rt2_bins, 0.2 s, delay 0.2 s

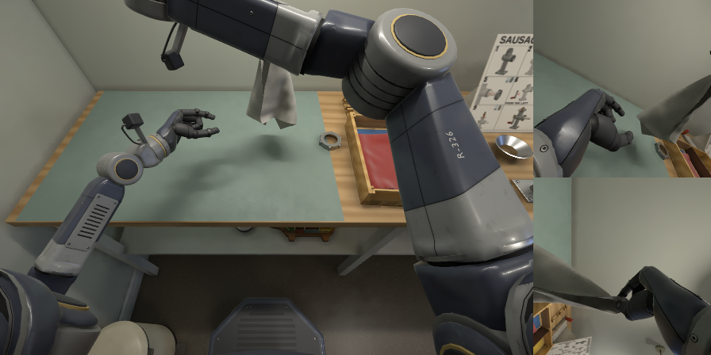R 620 9 1243, 32 -84 -44, 94 35 1, 0, tips 13 40 124, 16 53 125, 7 45 63, -11 43 56, -22 42 51. L 558 145 1031, 32 -91 -28, -95 -32 -6, 20, tips 15 -23 124, 15 -71 125, 6 -43 74, -10 -40 66, -22 -39 60. Base. Head 0 55. Camera 106 2 1433, 57 0 -82, 0 -100 0

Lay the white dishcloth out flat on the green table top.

0 131 127 127 128 128 124 255 128 128 128 128 128 128 128 128 128 128 128 128 128 128 128 124 117 130 112 136 139 202 128 128 128 128 128 128 128 128 128 128 128 128 128 128 128 128 128 128 128 128
